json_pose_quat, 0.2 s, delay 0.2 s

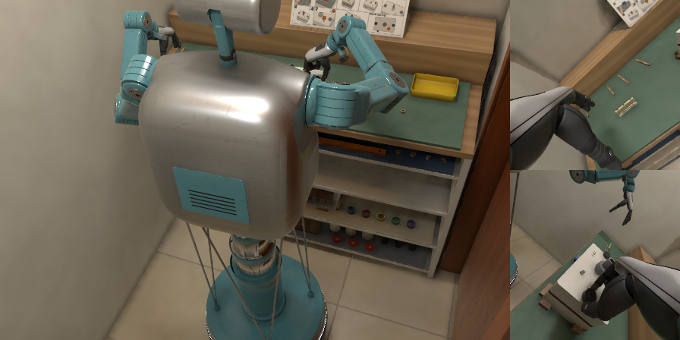R 531 -77 934, 0 1 -100, 4 100 1, 15, tips 15 26 125, 15 68 125, 6 44 63. L 482 439 992, 0 0 -100, -100 0 0, 96, tips 15 12 123, 21 -106 124, 4 -106 125. Base. Camera -765 -413 1984, 60 29 -74, 32 -94 -10
{"right": {"position": [0.531, -0.077, 0.934], "rotation": [0.002, -0.022, -1.000, -0.003], "gripper": 0.015, "thumb": [0.015, 0.026, 0.125], "index": [0.015, 0.068, 0.125], "middle": [0.006, 0.044, 0.063]}, "left": {"position": [0.482, 0.439, 0.992], "rotation": [0.000, 0.707, -0.707, 0.000], "gripper": 0.096, "thumb": [0.015, 0.012, 0.123], "index": [0.021, -0.106, 0.124], "middle": [0.004, -0.106, 0.125]}, "base": [0.000, 0.000, 0.000]}

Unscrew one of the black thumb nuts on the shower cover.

{"right": {"position": [0.530, -0.077, 0.934], "rotation": [0.004, -0.265, -0.964, -0.007], "thumb": [0.015, 0.027, 0.124]}}
